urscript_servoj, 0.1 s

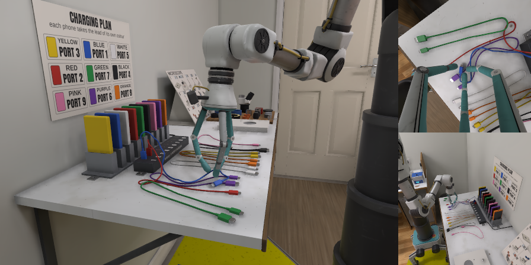R joints 10 21 -57 114 20 -95 122, 365 -7 44, 7 10 -99, 49 -87 -6, 19, tips 0 -27 199, 9 6 200, -9 5 200. Torso joints 520. Base. Camera 214 562 286, 30 -92 -25, -95 -30 -2
servoj([0.1819, 0.3601, -0.9942, 1.9929, 0.3419, -1.6510, 2.1351])
rq_move(227)
set_thumb([0.000, -0.027, 0.199])
set_index([0.009, 0.006, 0.200])
set_middle([-0.009, 0.005, 0.200])
set_torso([0.520])
set_base([0.000, 0.000, 0.0000])

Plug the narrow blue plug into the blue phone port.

servoj([0.2413, 0.3401, -1.1103, 1.9556, 0.2758, -1.7244, 2.0585])
set_index([0.010, 0.005, 0.200])
set_middle([-0.009, 0.006, 0.200])
